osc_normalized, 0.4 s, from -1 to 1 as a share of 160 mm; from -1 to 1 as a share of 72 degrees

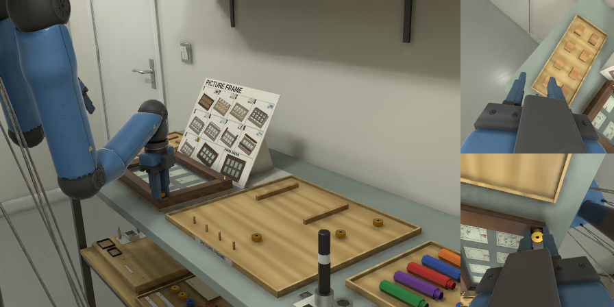R 382 -17 903, 0 1 -100, -92 -40 0, 24. L 393 576 1034, 49 29 -82, 51 -86 0, 46. Base. Camera -209 -1311 1470, 51 80 -31, 83 -55 -5

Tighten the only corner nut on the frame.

[0.000, 0.000, 0.000, 0.002, -0.001, -0.033, 1.00, 0.000, 0.000, 0.000, 0.000, 0.000, 0.000, 0.02, 0.000, 0.000, 0.000]
